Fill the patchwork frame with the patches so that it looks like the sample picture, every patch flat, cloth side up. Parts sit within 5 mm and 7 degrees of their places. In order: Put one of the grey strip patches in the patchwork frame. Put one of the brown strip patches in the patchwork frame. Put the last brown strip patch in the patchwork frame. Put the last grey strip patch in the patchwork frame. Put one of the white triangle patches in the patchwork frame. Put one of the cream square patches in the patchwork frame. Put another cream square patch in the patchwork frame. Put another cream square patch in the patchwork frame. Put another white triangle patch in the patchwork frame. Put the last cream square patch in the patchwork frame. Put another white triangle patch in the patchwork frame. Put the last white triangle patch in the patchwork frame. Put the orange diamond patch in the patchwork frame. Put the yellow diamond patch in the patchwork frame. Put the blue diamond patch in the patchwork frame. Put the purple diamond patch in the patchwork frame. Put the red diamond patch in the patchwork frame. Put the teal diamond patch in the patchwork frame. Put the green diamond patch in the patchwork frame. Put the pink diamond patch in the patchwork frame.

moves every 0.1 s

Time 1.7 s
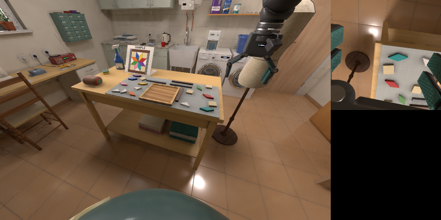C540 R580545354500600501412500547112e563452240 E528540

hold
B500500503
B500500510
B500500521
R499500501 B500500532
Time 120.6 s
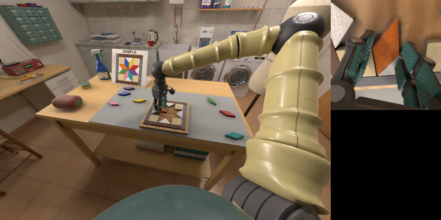C542 R494610385498600501446500416043e605514356 E478541

R497490501
R492481505500498500505
R479483514500495499500
R467491523500494499500e465498515
R458497529500493500500e458502519
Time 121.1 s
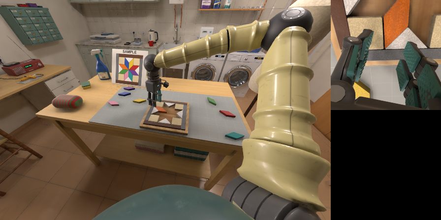C542 R484604393499600500452500412048e596511358 E478541

R456499531500493500500e454504519
R455499531501493500500e452505518
R455501531501493500500e453507517
R458504529501493500500e456509515
R464507526501493500500e462512513
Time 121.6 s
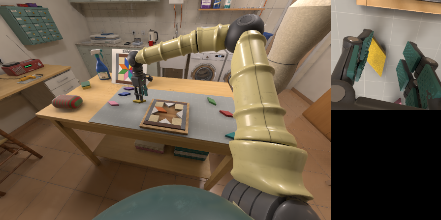C542 R460605409500600500465500406048e571515368 E478541

R475512518501493501500e473512510
R485515510501494501500e485510507
R494510505501496500500
hold
hold
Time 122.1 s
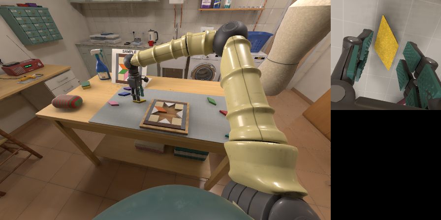C542 R454610413500600500472500404048e562519371 E478541

hold
hold
R500507499
R501514499500501501500
R501513500
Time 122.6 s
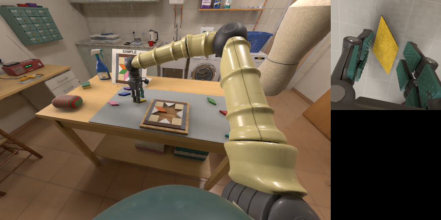C542 R455613413500600501471500404048e562520372 E478541

R500508500
hold
R500501499
R500500500500500500486
hold
